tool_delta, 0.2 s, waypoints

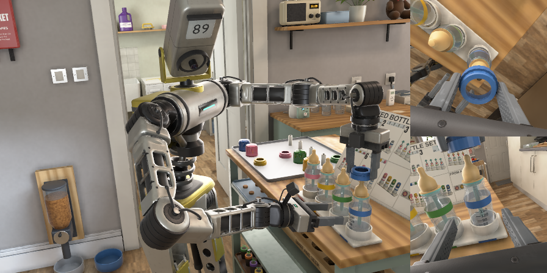R 311 506 913, 97 14 20, 20 0 -98, 70. L 394 396 930, 0 100 0, 61 0 -79, 55. Base. Camera 598, -2 28 96, 100 6 0

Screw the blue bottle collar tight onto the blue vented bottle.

R500500500 L500500500500500500490 B500500500
